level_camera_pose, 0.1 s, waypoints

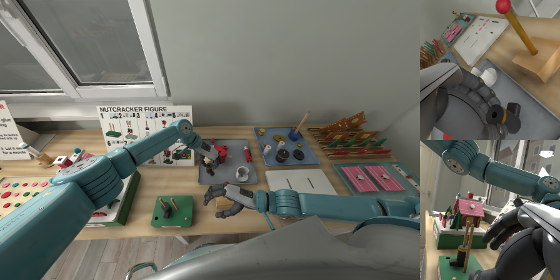R 10 484 140, -73 65 -20, -63 -53 57, 42, tips 15 18 124, 24 75 125, 6 76 125. L -4 543 335, 0 100 0, -99 0 13, 22, tips 15 -28 124, 24 -66 125, 6 -64 124. Base. Head -16 48. Camera 624, 0 74 67, 100 0 0
R503621285427565480437447557042t500500500i500500500m500500500 L499636334500600500401500513022t500500500i500500500m500500500 B500500500 E500500

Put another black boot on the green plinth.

R502621285427565480437447557042 L498630332500600500403500522007t501491498i499506498m500503499 E503498
